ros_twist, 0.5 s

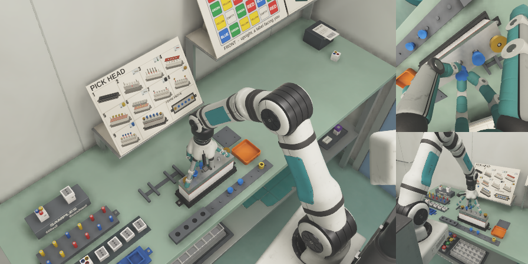R 549 -74 149, 0 0 -100, 99 -14 0, 15, tips 0 -15 146, 100 -32 140, 10 12 146, -9 12 146, -98 -32 142. Camera -5 597 1409, 41 -48 -78, -76 -65 0

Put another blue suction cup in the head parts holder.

twist: {linear: {x: -0.019, y: -0.001, z: 0.005}, angular: {x: 0.00, y: 0.00, z: 0.03}}
gripper: {position: 0.000}
thumb: {thumb_x: 0.000, thumb_y: 0.000, thumb_z: 0.000}
index: {index_x: 0.000, index_y: 0.000, index_z: 0.000}
middle: {middle_x: 0.000, middle_y: 0.000, middle_z: 0.000}
ring: {ring_x: 0.000, ring_y: 0.000, ring_z: 0.000}
little: {little_x: -0.003, little_y: -0.001, little_z: -0.004}
